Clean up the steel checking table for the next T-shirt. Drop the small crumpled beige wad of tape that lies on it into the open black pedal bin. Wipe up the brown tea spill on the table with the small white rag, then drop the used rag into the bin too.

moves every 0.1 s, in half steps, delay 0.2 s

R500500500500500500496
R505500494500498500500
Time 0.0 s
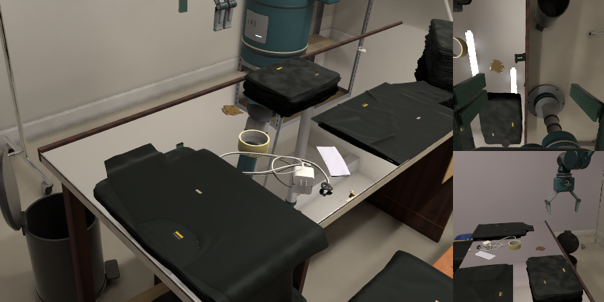C534 R490619602500600500431500572164e538445712

R512500485500494500488
R518500473500488500500
R524502464500482500486
R536502454500476500500
R545500445500472500487
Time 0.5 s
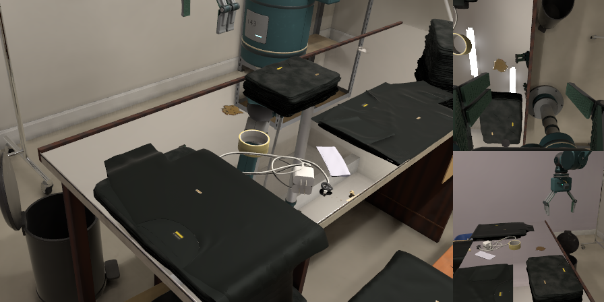C534 R494619597500600500425500566141e539446709

R549500440499470498500
R545504438499470498487
R544506436499470498500
R548506436497470499488
R550504435497470499500
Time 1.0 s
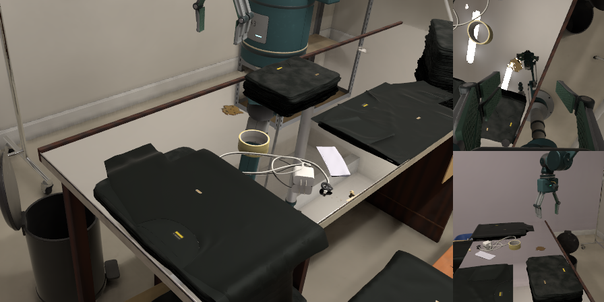C534 R506620580499600501409499542116e542450699

R553502432498470497489
R552504431498470497500
R553504435497470499490
R557504435497472499500
R557504435496472498491
